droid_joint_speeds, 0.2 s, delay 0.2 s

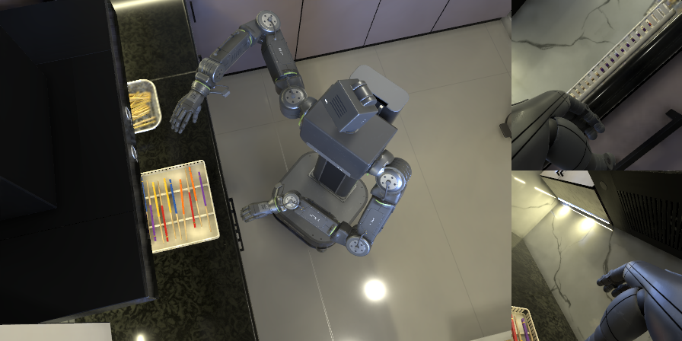R joints 84 127 -67 130 114 -25 -9, 378 -429 520, 63 11 -77, 76 13 64, 81, tips 13 -10 103, 18 89 104, 3 90 105, -11 90 102, -24 88 86. L joints 35 16 -83 107 -25 -54 68, 421 -139 156, 44 -32 -84, -68 50 -54, 25, tips 12 -21 104, 18 -58 106, 3 -58 106, -10 -59 102, -23 -61 92. Torso joints 704. Base. Camera 696 162 1847, -24 -22 -94, -64 76 -1

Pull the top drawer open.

[0.00, 0.00, 0.01, 0.00, 0.00, 0.00, 0.01, 0.00, 0.000, 0.000, 0.000, 0.000, 0.000, 0.000, 0.000, 0.000, 0.000, 0.000, 0.000, 0.000, 0.000, 0.000, 0.000, -0.02, -0.24, 0.01, -0.66, -0.26, 0.36, 0.30, 0.69, 0.000, 0.000, 0.000, 0.000, 0.000, 0.000, 0.000, 0.000, 0.000, 0.000, 0.000, 0.000, 0.000, 0.000, 0.000, -0.002, 0.000, 0.000, 0.00]
